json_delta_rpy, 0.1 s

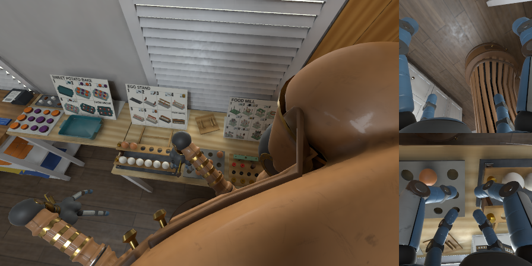R 394 -133 138, 7 3 -100, 100 7 7, 51, tips 0 -35 178, 35 0 179, 0 35 178, -35 -1 179. L 435 418 131, 0 0 -100, 86 -50 0, 195, tips 0 110 179, 110 0 179, 0 -110 179, -110 0 179. Base. Camera 89 -36 990, 42 -28 -86, -56 -83 0

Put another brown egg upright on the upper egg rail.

{"right": {"position": {"x": -17.1, "y": -13.4, "z": -8.2}, "rotation": {"roll": -0.2, "pitch": 0.4, "yaw": 0.0}}}
